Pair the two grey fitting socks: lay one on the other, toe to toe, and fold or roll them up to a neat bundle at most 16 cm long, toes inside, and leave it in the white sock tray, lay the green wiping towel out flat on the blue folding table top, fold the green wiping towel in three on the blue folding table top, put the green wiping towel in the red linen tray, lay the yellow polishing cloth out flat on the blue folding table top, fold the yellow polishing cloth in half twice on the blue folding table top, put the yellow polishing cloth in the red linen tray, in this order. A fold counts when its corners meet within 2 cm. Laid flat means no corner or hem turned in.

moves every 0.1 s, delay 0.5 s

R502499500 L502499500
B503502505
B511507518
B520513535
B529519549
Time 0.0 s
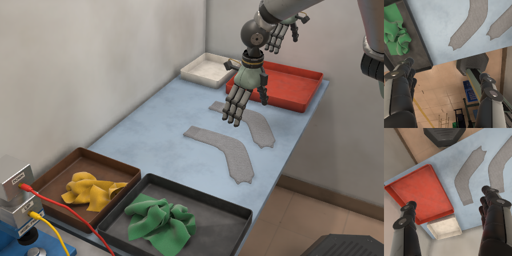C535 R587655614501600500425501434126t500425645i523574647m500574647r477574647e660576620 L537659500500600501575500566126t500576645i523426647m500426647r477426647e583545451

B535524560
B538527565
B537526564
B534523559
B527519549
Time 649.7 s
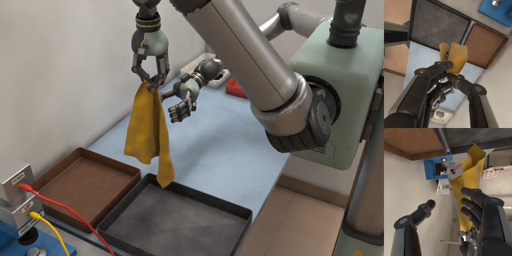C535 R475672519439523424578500437051t500465645i523534646m500534646r477533647e586624599 L471627480500600499402501520000t500508644i523501645m500491648r477505644e497545408

hold
hold
hold
hold
hold
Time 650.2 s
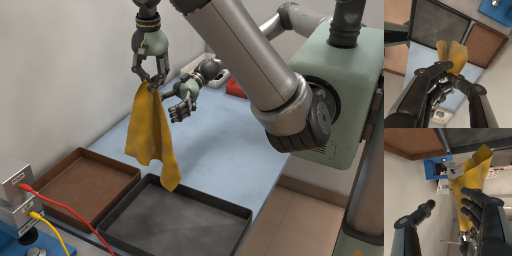C535 R475672519439523424578500437051t500465645i523534646m500534646r477533647e586624599 L471627480500600499402501520000t500508644i523501645m500491648r477505644e497545408

hold
hold
hold
hold
hold
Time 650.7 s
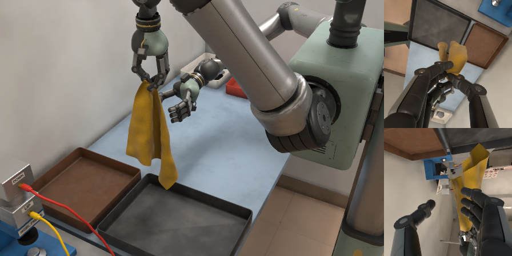C535 R475672519439523424578500437051t500465645i523534646m500534646r477533647e586624599 L471627480500600499402501520000t500508644i523501645m500491648r477505644e497545408

hold
hold
hold
hold
hold
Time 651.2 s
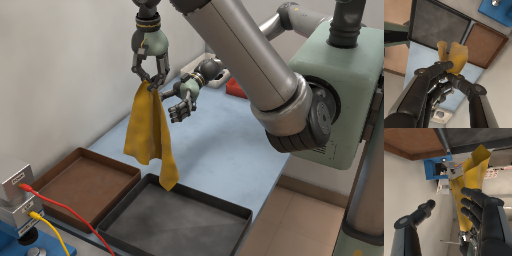C535 R475672519439523424578500437051t500465645i523534646m500534646r477533647e586624599 L471627480500600499402501520000t500508644i523501645m500491648r477505644e497545408

hold
hold
hold
hold
hold
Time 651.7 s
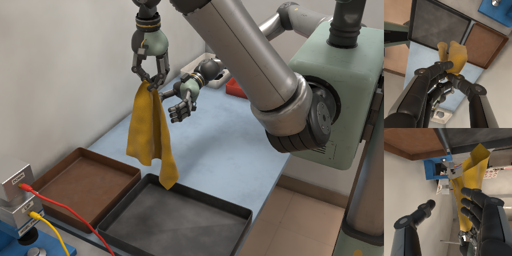C535 R475672519439523424578500437051t500465645i523534646m500534646r477533647e586624599 L471627480500600499402501520000t500508644i523501645m500491648r477505644e497545408

hold
hold
hold
hold
hold
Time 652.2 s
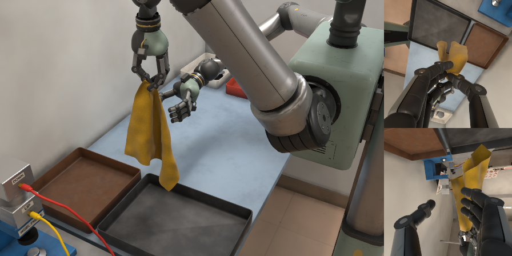C535 R475672519439523424578500437051t500465645i523534646m500534646r477533647e586624599 L471627480500600499402501520000t500508644i523501645m500491648r477505644e497545408

hold
hold
hold
hold
hold
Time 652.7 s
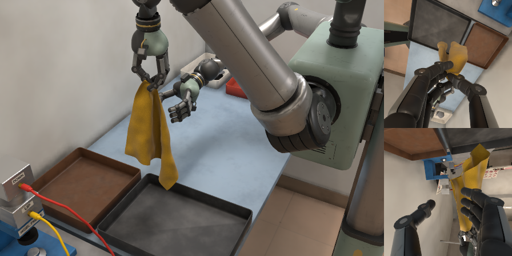C535 R475672519439523424578500437051t500465645i523534646m500534646r477533647e586624599 L471627480500600499402501520000t500508644i523501645m500491648r477505644e497545408

hold
hold
hold
hold
hold
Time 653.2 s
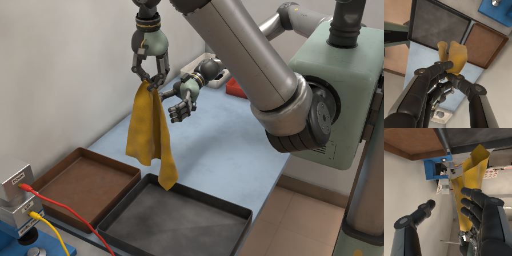C535 R475672519439523424578500437051t500465645i523534646m500534646r477533647e586624599 L471627480500600499402501520000t500508644i523501645m500491648r477505644e497545408

R499500498499498501500
R496502496498495501500
R493504495498491501500
R490506494497488501500
R489507493497488501500
R489507493497488501500
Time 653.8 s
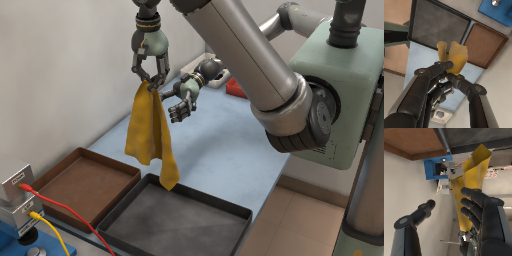C535 R475672518439522424578500438051t500465645i523534646m500534646r477533647e585624599 L471627480500600499402501520000t500508644i523501645m500491648r477505644e497545408

R490505494497487502500
R490506494496487502500
R489506494496488501500
R489507493497488501500
R489506494497488502500
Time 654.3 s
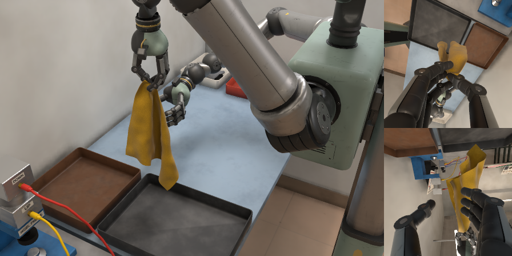C535 R469676515458516411591499458051t500465645i523534646m500534646r477533647e573628595 L470627480500600499402501520000t500508644i523501645m500491648r477505644e497545408

R490506494497488502500
R493504495498490501500
R495502496498493500500
R498501498
R501500499 L502499500
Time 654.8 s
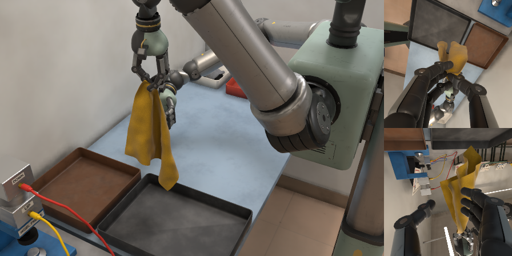C535 R464679512478510403598500478051t500465645i523534646m500534646r477533647e557635584 L471627480500600499402501520000t500508644i523501645m500491648r477505644e497545408

R502499500500500501500
hold
hold
hold
hold
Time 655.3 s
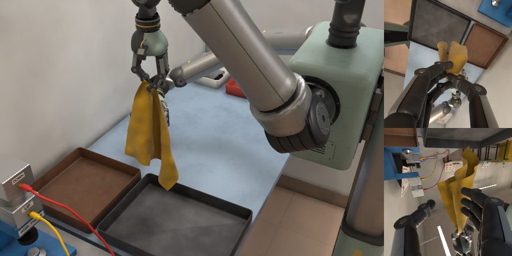C535 R461681511489507401599500489051t500465645i523534646m500534646r477533647e550639576 L470627480500600499402501520000t500508644i523501645m500491648r477505644e497545408

hold
hold
hold
hold
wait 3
R501499499
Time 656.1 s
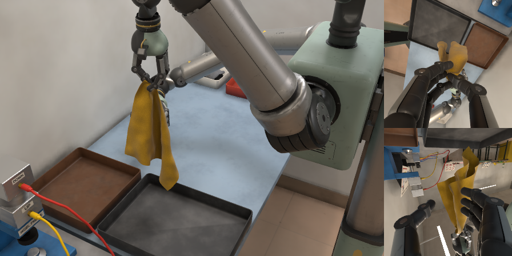C535 R461681511489507401599500489051t500465645i523534646m500534646r477533647e550639576 L471627480500600499402501520000t500508644i523501645m500491648r477505644e497545408

R501499497t500504500i500496500m500496500r500496500
R502499493t500507500i500493500m500493500r500492500
R502499490t500510500i500490500m500490500r500495500
R501498488t500505500i500495500m500495500r500495500
R501498487t500505500i500495500m500495500r500495500
R502498487i500499500m500499500r500497500
R502498488t500507498i500497499m500497499r500496499
R501499489501500500500t500501500i500500501m500500501r500499500
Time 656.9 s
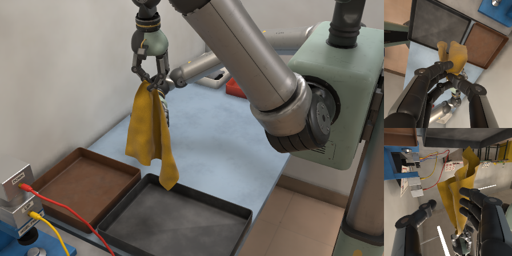C535 R461681509489507401599500489040t500470645i523528647m500528646r477528647e550639576 L471627480500600499402501520000t500508644i523501645m500491648r477505644e497545408

R501499488t500504499i500498500m500498500r500497500
R501499488t500499500i500500501m500500501r500499500
R501499488t500499501i500499500m500499500
R501499488r500501500
R501499490
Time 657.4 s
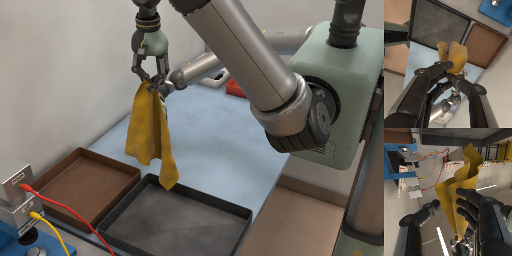C535 R461681502489507401599500489029t500477644i523523646m500523646r477523646e549639575 L471627480500600499402501520000t500508644i523501645m500491648r477505644e497545408

R502499492
hold
hold
hold
hold
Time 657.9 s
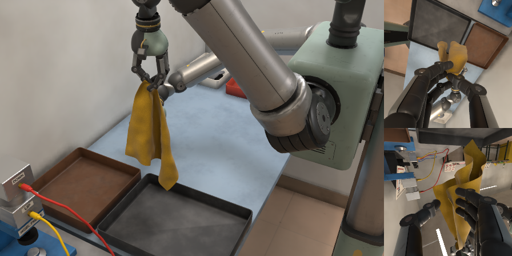C535 R461681496489507401599500489030t500475645i523523647m500523647r477523646e547639574 L471627480500600499402501520000t500508644i523501645m500491648r477505644e497545408

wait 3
Rt500504500i500496500m500496500r500497500
Rt500506500i500494500m500494500r500495500
hold
R501499500t500506500i500494500m500494500r500495500
Rt500506500i500494500m500494500r500495500
Rt500506500i500494500m500494500r500495500
Rt500506500i500494500m500494500r500495500
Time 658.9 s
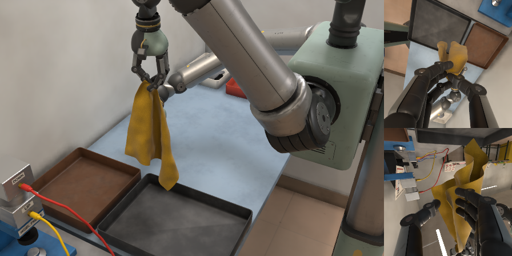C535 R461681495489507401599500489025t500478645i523520647m500520647r477521647e547638574 L471627480500600499402501520000t500508644i523501645m500491648r477505644e497545408

Rt500506500i500494500m500494500r500495500
Rt500506500i500494500m500494500r500495500
Rt500506500i500494500m500494500r500495500
Rt500506500i500494500m500494500r500495500
Rt500506499i500494499m500493499r500495500
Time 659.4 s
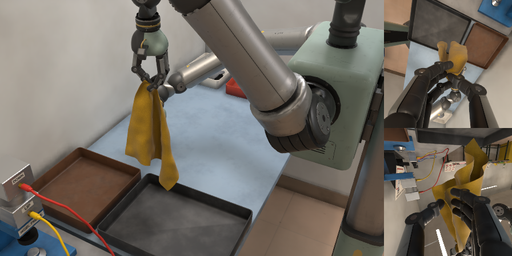C535 R461681495489507401599500489009t500486645i523512647m500512647r477514647e547638574 L471627480500600499402501520000t500508644i523501645m500491648r477505644e497545408

Rt500507499i500494500m500492499r500495500
Rt500503499m500496498r500495500
Ri500498500r500495500
Rt500508497i500498499m500492497r500499499
Rt500512495i500496498m500490496r500498498
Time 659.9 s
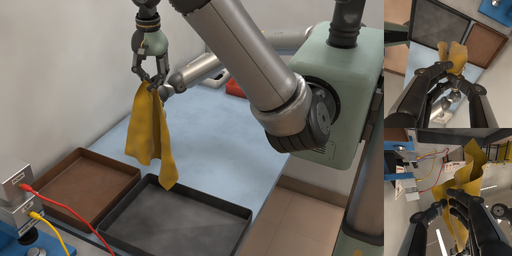C535 R461681495489507401599500489000t500491646i523504647m500508648r477507647e547639574 L471627480500600499402501520000t500508644i523501645m500491648r477505644e497545408

Rt500516493i500494497m500487495r500496497
Rt500516492
hold
hold
hold
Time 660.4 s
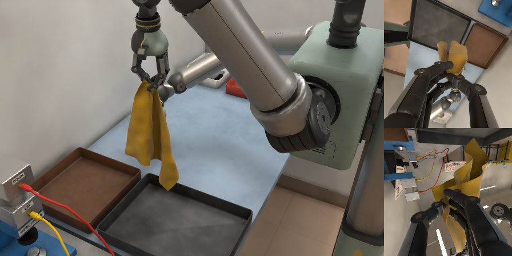C535 R461681495489507401599500489000t500491646i523499647m500508649r477502646e547638574 L471627480500600499402501520000t500508644i523501645m500491648r477505644e497545408

hold
hold
hold
hold
hold
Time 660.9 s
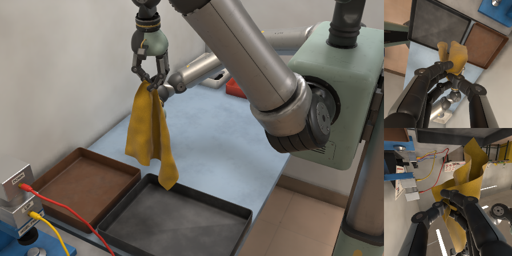C535 R461681495489507401599500489000t500493646i523495644m500509649r477501645e547638574 L471627480500600499402501520000t500508644i523501645m500491648r477504644e497545408

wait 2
R505498503502500499500 L504499500
R509497508504501498500 L506499501500499501500
R514496512506502498500 L508500502500498501500
R518495515508502498500 L511500503500498500500
R519494516508502498500 L512501503500498500500
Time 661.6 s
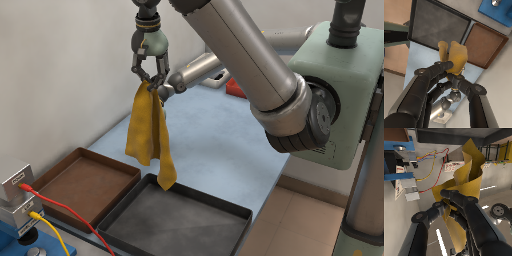C535 R461681495489507401599500489000t500493646i523495644m500509649r477501645e547638574 L471627480500600499402501520000t500508644i523501645m500491648r477504644e497545408

R518494516508501498500e512472515 L512501503500497500500
R519495515509501497500 L511501503500497500500
R519494515509502497500 L510501503500498500500
R519494515509502497500 L510502502501498500500
R519494515509501497500 L511501502501497500500
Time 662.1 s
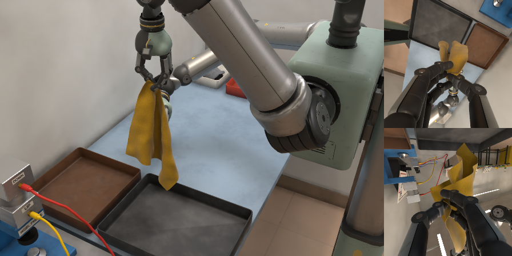C535 R467679501487518402599498486000t500493646i523495644m500509649r477500645e554628583 L474627481500600499402500518000t500508644i523501645m500491648r477504644e497545408

R519494514509501497500 L511501502500497500500
R519494514509501498500 L511503503500497500500
R520494515509501498500 L512503503500498500500
R520493515509502497500 L512503502500498500500
R519493513509502497500 L511504502500497500500
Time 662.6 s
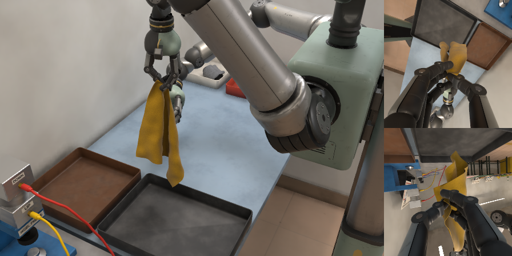C535 R477677510485534407598495482000t500493646i523495644m500509649r477500645e563613590 L479628483500600500401500513000t500508644i523501645m500491648r477504644e497546408

R519493512509501497500e516484504 L511504503500497500500
R519493512510501497500 L511504503500497500500
R520493512510502497500e517487504 L511504503500497500500
R520493512510502497500 L511505502
R520492511510502497500e516488502 L512506503500498500500
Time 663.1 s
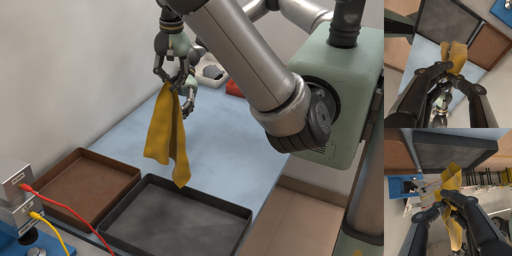C535 R488674518483549415597494477000t500493646i523495644m500509649r477500645e573600594 L485630485500600499400500508000t500508644i523501645m500491648r477504644e496546410

R520492511510502497500 L512506503501497500500
R520492511510502497500e514489501 L512505503501496500500
R520492510510501496500e513492501 L512505502500497500500
R520493510510501496500 L512507502500497500500
R520493510510502497500 L511507502500497499500
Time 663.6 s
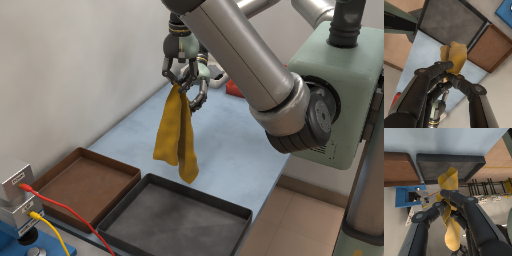C535 R498671525484565426596493473000t500493646i523495644m500509649r477500645e584593596 L491633487500600499400500503000t500508644i523501645m500491648r477504644e495547412

R519491509510502497500 L511506503500497499500
R520491509511502496500 L513507503500497500500
R520491509511502496500 L514508503500497500500
R520490509511502497500 L514509503501497500500
R520490508511502497500 L513510503501497500500
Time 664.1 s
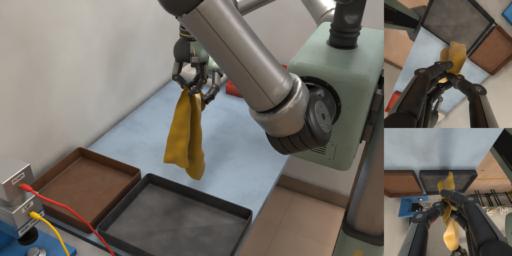C535 R510667533485579441594493467000t500493646i523495644m500509649r477500645e593587597 L498637489500600499400500496000t500508644i523501645m500491648r477504644e493549414

R521490507512502496500 L513510502500497500500
R521490506512503496500 L514511502500497500500
R521491505512503496500 L514511503500496500500e498501512
R521492505512502496500 L514511503500496500500
R521492504512502496500 L514512504500496500500
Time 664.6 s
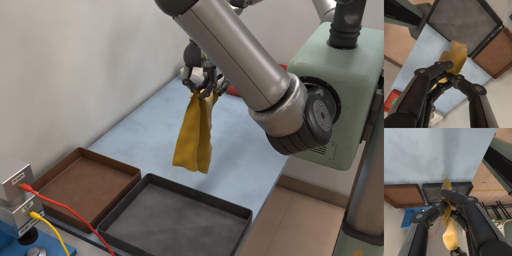C535 R520663538488589457592494462000t500493646i523495644m500509649r477500645e600580595 L504641491500600500400500491000t500508644i523501645m500491648r477505644e492550418

R521492503512503496500 L515513504501497500500
R521491502512503496500e498479487 L514513503501497500500
R520491502512502496500 L513513502500496500500
R516493501510502496500 L511510501500497500500
R511495500507502497500 L509507500500498500500
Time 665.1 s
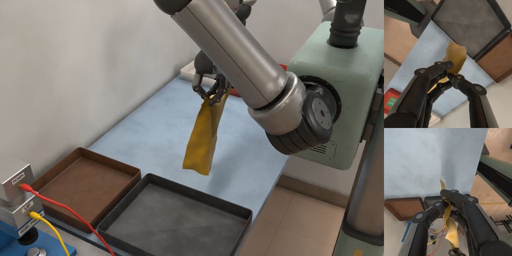C535 R531659543493597478590497457000t500493646i523495644m500509649r477500645e603572591 L511648493500600499401500484000t500508644i523501645m500491648r477505644e491552425

R506497499504501498500 L505503500
hold
hold
hold
hold
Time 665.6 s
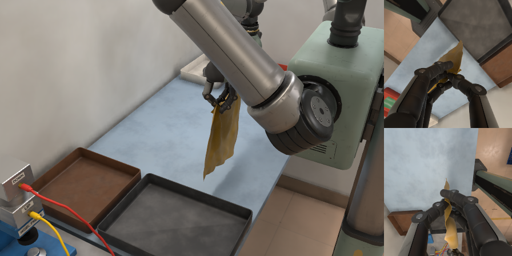C535 R541655545499600498588500452000t500493645i523495644m500509649r477500645e602563586 L518654495500600499402499478000t500508644i523501645m500491648r477505644e490554432

hold
R500499497 L500500498
hold
hold
hold
